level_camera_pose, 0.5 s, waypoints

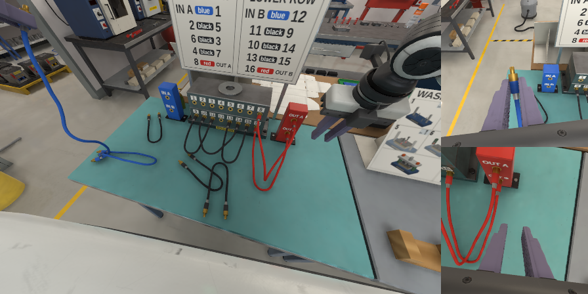R 297 318 292, 8 96 28, 96 0 -28, 25. L -395 73 377, 4 58 81, 100 0 -5, 15. Base. Head 10 52. Camera 1366, 0 79 62, 100 0 0
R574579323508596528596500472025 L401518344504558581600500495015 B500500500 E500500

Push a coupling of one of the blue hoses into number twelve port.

L399507343520550584597500477000
